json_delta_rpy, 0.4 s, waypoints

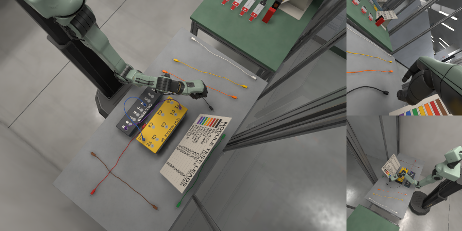R 641 193 164, 46 7 -89, 48 82 32, 15, tips 19 32 148, 21 80 150, 8 52 89, -14 48 80. Base. Camera 761 -192 1289, -14 17 -98, 76 65 0

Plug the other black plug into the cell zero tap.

{"arm": {"position": {"x": 70.7, "y": 30.9, "z": -85.7}, "rotation": {"roll": -21.9, "pitch": -12.1, "yaw": 14.6}, "thumb": {"thumb_x": 0.1, "thumb_y": 0.4, "thumb_z": 0.0}, "index": {"index_x": -0.1, "index_y": -0.6, "index_z": -0.1}, "middle": {"middle_x": 0.0, "middle_y": 0.1, "middle_z": 0.2}, "ring": {"ring_x": 0.0, "ring_y": 0.0, "ring_z": 0.1}}}
